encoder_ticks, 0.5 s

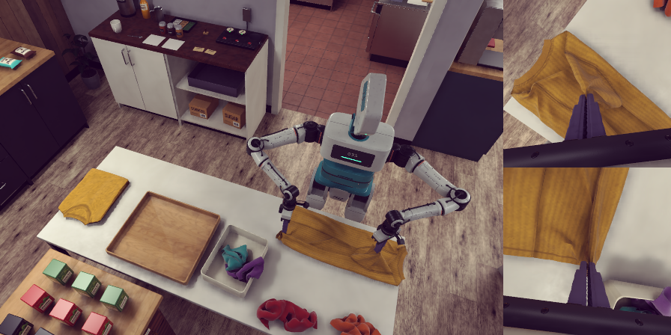R joints 91 52 -108 114 70 -67 -27, 468 -223 85, 25 2 -97, 97 7 25, 4. L joints 93 56 -100 115 84 -80 108, 433 247 129, 9 0 -100, 74 -66 6, 3. Torso joints 397. Base. Camera 1392 -43 1721, -59 -23 -77, -36 93 -1
3084,2643,820,3348,2846,1283,1741,4,3106,2689,906,3354,3000,1141,3271,3,397,0,0,2048

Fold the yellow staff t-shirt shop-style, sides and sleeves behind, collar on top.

3081,2513,847,3074,3062,1204,1561,6,3124,2625,931,3211,3022,1138,3191,2,403,0,0,2048
